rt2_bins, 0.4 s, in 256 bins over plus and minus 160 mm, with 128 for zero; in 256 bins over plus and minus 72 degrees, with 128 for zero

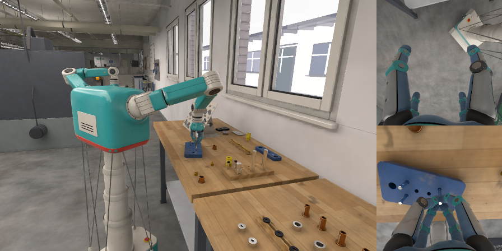R 404 -292 81, -3 0 -100, -99 -16 3, 2, tips 0 -6 124, 9 0 123, 0 9 124, -7 0 123. L 290 400 278, 0 0 -100, 0 -100 0, 126, tips 0 73 123, 73 0 123, 0 -73 123, -73 0 123. Base. Camera -614 -1068 529, 74 62 -26, 64 -77 1

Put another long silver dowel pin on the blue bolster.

0 129 128 121 128 128 128 255 128 128 128 128 128 128 128 128 128 128 128 129 128 128 128 128 128 128 0 128 128 128 128 128 128 128 128 128 128 128 128 128 128 128
